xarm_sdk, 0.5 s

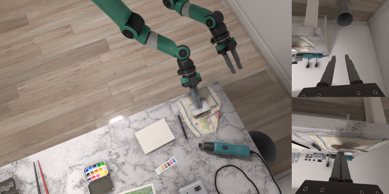R 490 130 38, 84 5 -54, -6 100 0, 0. L 404 348 83, 83 22 -51, -26 97 0, 30. Base. Camera 700 -197 989, -32 11 -94, 34 94 0
right.set_servo_cartesian([489.6, 129.6, 37.6, 180.0, 57.3, -176.8])
right.set_gripper_position(4)
left.set_servo_cartesian([404.1, 348.5, 83.3, -179.7, 59.7, -164.8])
left.set_gripper_position(319)
base.move(0.0, 0.0, 0.0)

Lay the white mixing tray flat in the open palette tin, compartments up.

right.set_servo_cartesian([511.7, 20.8, 63.5, 180.1, 60.6, -177.0])
right.set_gripper_position(0)
left.set_servo_cartesian([404.0, 348.2, 83.1, -179.7, 59.7, -164.7])
